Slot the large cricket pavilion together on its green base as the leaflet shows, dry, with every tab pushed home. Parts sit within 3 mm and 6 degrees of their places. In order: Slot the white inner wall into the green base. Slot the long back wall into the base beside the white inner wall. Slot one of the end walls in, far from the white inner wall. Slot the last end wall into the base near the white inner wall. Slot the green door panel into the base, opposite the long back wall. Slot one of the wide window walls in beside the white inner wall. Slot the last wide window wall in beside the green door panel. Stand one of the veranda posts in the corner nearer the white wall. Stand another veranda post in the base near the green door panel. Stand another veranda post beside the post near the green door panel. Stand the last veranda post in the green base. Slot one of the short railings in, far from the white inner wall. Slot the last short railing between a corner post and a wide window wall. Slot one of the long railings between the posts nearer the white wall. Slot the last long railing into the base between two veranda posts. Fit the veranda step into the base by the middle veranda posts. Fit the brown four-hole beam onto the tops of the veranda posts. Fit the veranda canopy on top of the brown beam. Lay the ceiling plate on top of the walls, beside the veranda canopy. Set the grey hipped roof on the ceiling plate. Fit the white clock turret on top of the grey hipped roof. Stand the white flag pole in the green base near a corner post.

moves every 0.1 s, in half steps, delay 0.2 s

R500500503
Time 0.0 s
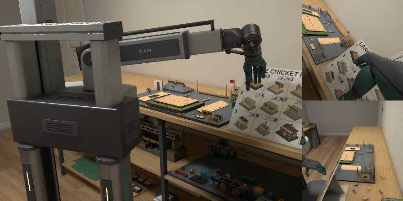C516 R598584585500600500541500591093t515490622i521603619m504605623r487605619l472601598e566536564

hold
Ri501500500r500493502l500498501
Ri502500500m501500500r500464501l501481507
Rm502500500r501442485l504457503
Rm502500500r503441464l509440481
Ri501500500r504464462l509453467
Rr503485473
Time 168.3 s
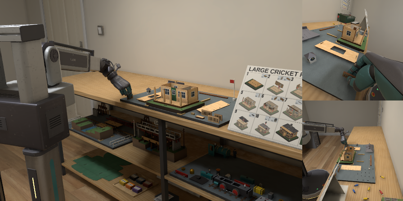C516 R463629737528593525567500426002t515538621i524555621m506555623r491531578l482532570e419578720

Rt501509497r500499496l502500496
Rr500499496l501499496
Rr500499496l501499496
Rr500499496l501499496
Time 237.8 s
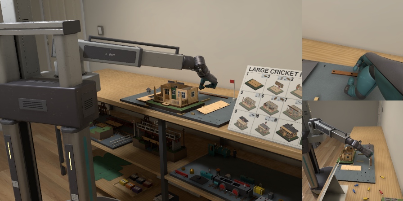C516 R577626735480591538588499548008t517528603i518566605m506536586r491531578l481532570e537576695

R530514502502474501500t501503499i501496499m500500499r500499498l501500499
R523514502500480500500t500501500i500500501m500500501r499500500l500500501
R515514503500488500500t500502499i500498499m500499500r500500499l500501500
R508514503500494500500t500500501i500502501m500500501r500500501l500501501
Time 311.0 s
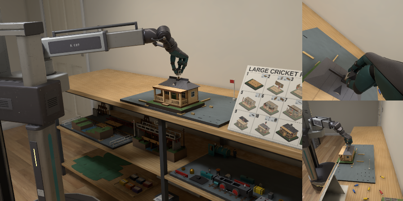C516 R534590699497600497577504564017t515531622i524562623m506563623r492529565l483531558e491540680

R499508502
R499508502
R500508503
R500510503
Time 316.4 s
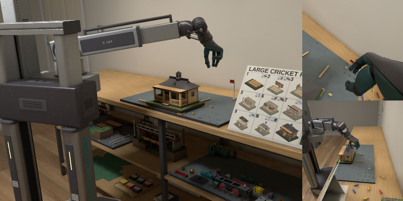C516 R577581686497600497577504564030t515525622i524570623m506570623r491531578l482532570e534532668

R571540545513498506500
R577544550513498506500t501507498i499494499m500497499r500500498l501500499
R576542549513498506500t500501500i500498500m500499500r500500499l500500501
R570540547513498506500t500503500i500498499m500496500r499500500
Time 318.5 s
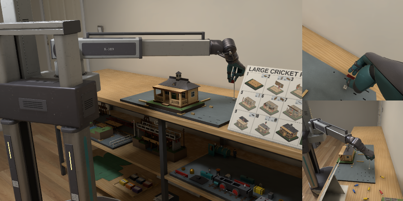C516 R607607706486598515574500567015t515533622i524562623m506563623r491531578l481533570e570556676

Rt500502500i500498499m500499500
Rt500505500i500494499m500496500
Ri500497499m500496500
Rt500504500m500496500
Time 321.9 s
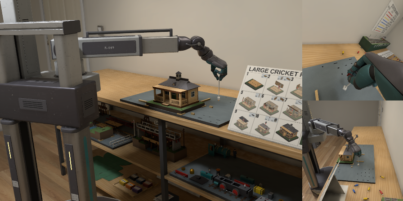C516 R586600691504598522598500480000t515542622i524555621m507554623r492529568l483531560e531551680

R471496482499538502500
R470498484499538502500
R470498484500538500500
R471496482500536500500
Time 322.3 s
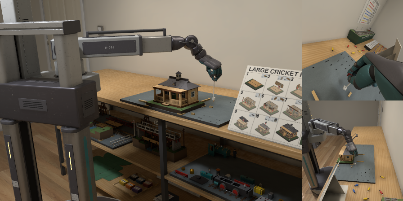C516 R580599686510597520589501453000t515542622i524555621m507554623r492529568l483531560e523550683

R471496482499536502500
R471498482499538502500
R470498484499538502500
R470498484499536502500
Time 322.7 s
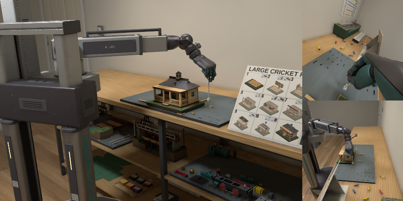C516 R573598682516597517572501431000t515542622i524555621m507554623r492529568l483531560e518550686

R473498483500536500500
R473498483502538501500
R472496485500538503500
R472496485499536502500
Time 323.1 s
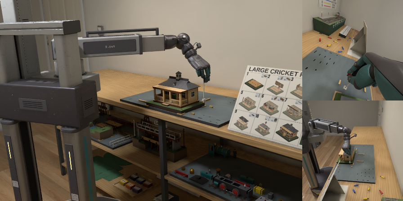C516 R567598677520597512550501413000t515542622i524555621m507554623r492529568l483531560e515549689

R471498482499538502500
R471500482500538503500
R473498483500538503500t501505498r500500499
R473498483499536502500
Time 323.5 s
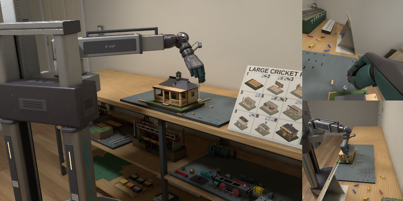C516 R560597672523597507523501403000t515542622i524555621m507554623r492529568l483531560e514548691

R473498483499536502500
R471498482502538501500
R471498482502538501500
R473498483500538503500
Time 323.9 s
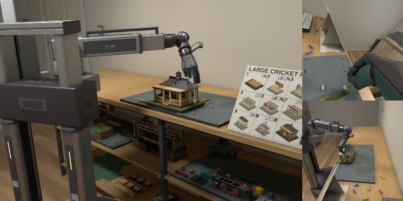C516 R554596668524597500495501400000t515542622i524555621m507554623r492529568l483531560e515548691

R473498483500536503500
R473498483500536500500
R473496483500538500500
R474496484500538503500
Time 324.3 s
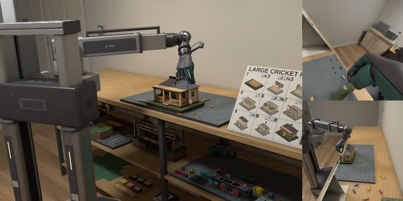C516 R548596663524597494466503406000t515542622i524555621m507554623r492529568l483531560e517547689

R474498484500536503500
R474500484499534502500
R479506488500528503500
R487512491501522506500
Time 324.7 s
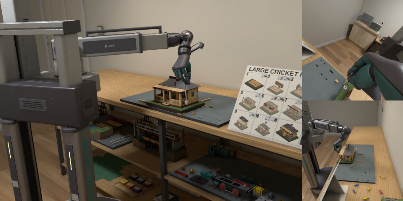C516 R542595659521597488441503419000t515542622i524555621m507554623r492529568l483531560e519547686

R492514494500512507500
R497516500497506508500
hold
R500502503
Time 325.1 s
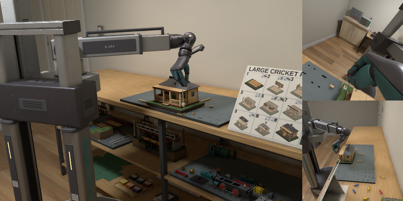C516 R538597656516597485429501430000t515542622i524555621m507554623r492529568l483531560e522548683

hold
hold
hold
hold
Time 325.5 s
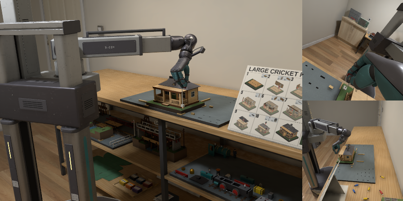C516 R538598656514598483428499431000t515542622i524555621m507554623r492529568l483531560e523550683

R502500501
hold
hold
R500498503
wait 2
R496500502
R493502503
R493502503
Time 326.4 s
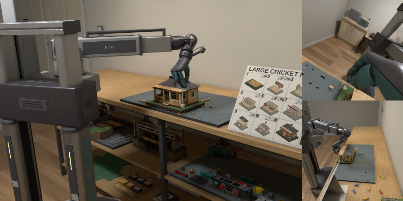C516 R538598656514598483428499431000t515542622i524555621m507554623r492529568l483531560e523550683

R493500503
R496500502
hold
hold
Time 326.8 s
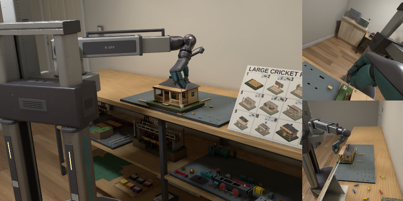C516 R537599656514598483428499431000t515542622i524555621m507554623r492529568l483531560e522550683

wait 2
R499502502
R499506502
R500508503
R500510503
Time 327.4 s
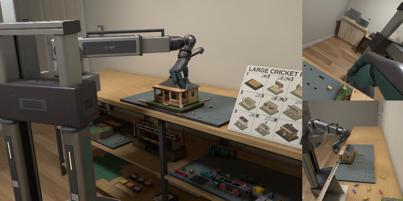C516 R536599655514598483428499431000t515542622i524555621m507554623r492529568l483531560e522550683

R500510503
R499508502
R499508502
hold
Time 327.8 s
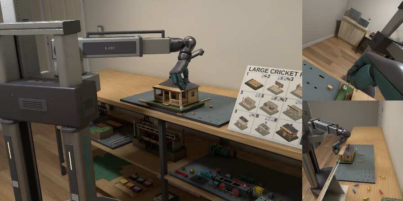C516 R536601656514598483428499431000t515542622i524555621m507554623r492529568l483531560e522552683

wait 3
Rt501503499r500500499
Rt500501500i500499500m500499500r500500499l500500501
Rt500499500i500501500m500501500r499500500l500500499
Rr499500500l501500500
Rt500499500i500501501m500502500r501500500l501500500
Ri500502501r501500500
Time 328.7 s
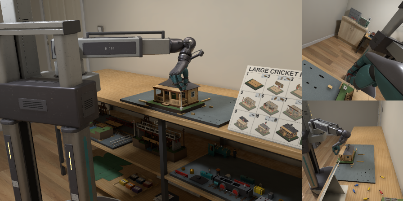C516 R536602655514598483428499431000t516541622i524555621m507555623r492529568l483531560e522553683

Rt500496500i500504501m500504500
R500500503t500495500i500505501m500505500r499500503l500500502
Rt500495500
Rr499500503l499501507
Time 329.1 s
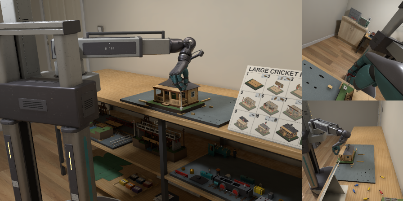C516 R536602656514598483428499431003t516539622i524558622m507557623r493529568l483531560e522553683

Rr500501503
Rr500501503
R499496502r500501503
R499488502501500498500r499501503l500501502
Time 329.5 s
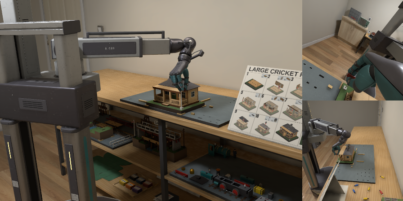C516 R536602656514598483428499431012t515534622i524561623m507561623r492529573l482531565e522553683

R499474502501500496500t500499500i500501500m500501500r499501503l500501502
R495454497500500493500l500501502
R483446486t500498500i500502500m500502500l500501502
R459458464t500495500i500505500m500505500
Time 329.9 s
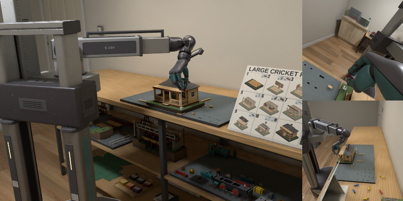C516 R536599655516597484428500431012t515534622i524561623m507561623r491531577l482532568e521551683

R441474448499500502500t500498500i500502500m500502500
R439482444499500504500t500496500i500504500m500504500
R445484449498500506500t500498500i500502500m500502500
R457488460t500495500i500505500m500505500
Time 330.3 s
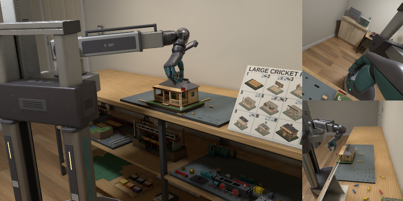C516 R528590648517597484428502431020t515530622i524565623m507565623r491531578l482533569e512543676

R466492471t500498500i500501500m500501500
R478494482t500495500i500504500m500504500
R488496489498500503500t500493500i500506500m500506500
R495498497
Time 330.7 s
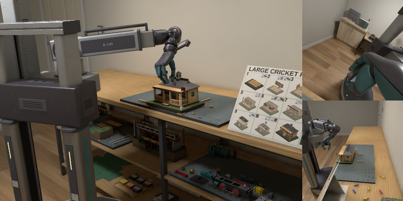C516 R518588638515598484428500431027t515527622i524569623m507569623r491531578l482533569e503541668

hold
hold
hold
hold
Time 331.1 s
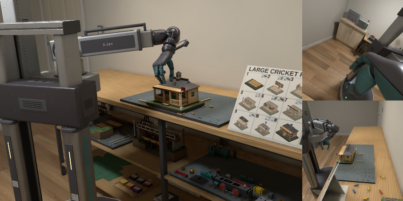C516 R516587637514598484428498430039t515521622i524574623m507575623r491531578l482533569e502541667

hold
hold
hold
hold
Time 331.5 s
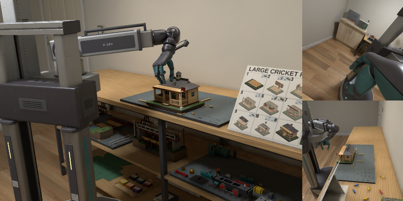C516 R516587637514598483428498431040t515520622i524575623m507575623r491531578l482533569e502541667

hold
hold
hold
hold
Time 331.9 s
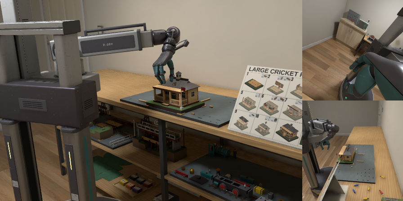C516 R516587637514598483428498431040t515520622i524575623m507575623r491531578l482533569e502541667

done
